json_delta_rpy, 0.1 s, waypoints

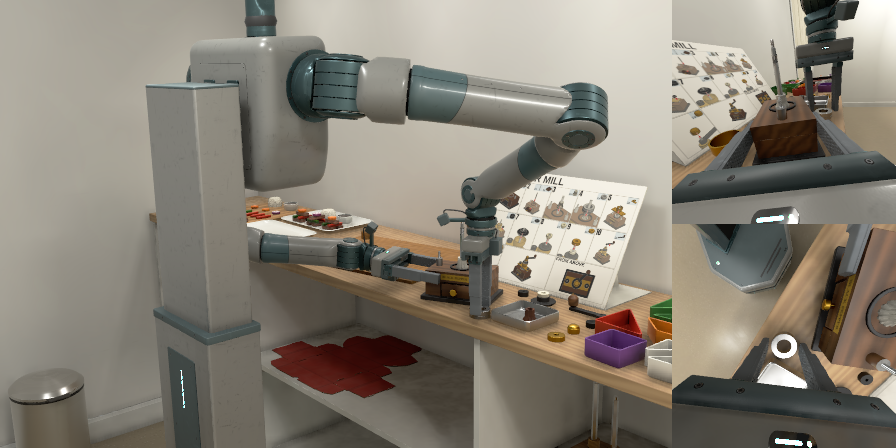R 441 -244 26, 0 0 -100, 91 41 0, 56. L 492 -78 58, 40 -91 -8, -92 -40 0, 100. Base. Camera -842 -1400 607, 59 78 -22, 79 -61 -3

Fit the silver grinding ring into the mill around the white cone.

{"right": {"position": {"x": 0.9, "y": -0.5, "z": -6.9}, "rotation": {"roll": -0.2, "pitch": -0.2, "yaw": 0.4}}, "left": {"position": {"x": 1.0, "y": 0.6, "z": -0.3}, "rotation": {"roll": 0.2, "pitch": -0.2, "yaw": 0.5}, "grip": 0.70}, "base": {"forward": 0.3, "left": 0.0, "turn_left": 0.0}}
